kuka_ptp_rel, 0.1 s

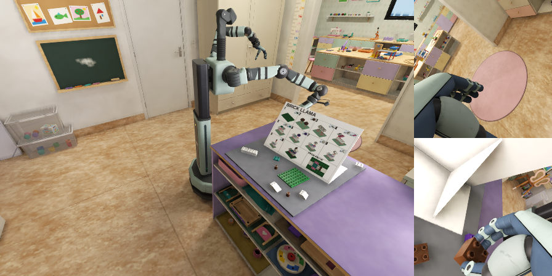R joints 103 16 -19 45 55 -97 107, 451 -467 142, 0 0 -100, -99 14 0, 26, tips 13 19 104, 19 57 105, 4 57 105, -9 35 49. L joints 158 38 40 102 57 -17 -31, 525 255 378, 0 0 -100, -100 0 0, 81, tips 13 10 103, 18 -89 104, 3 -89 105, -11 -90 102. Torso joints 747. Base. Camera -443 -1400 752, 22 81 -55, 96 -28 -3

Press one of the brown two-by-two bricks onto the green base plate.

R: PTP_REL {A1 3.12, A2 -1.23, A3 -3.14, A4 2.76, A5 -1.44, A6 0.31, A7 -2.54}
R: GRIP(11.3)
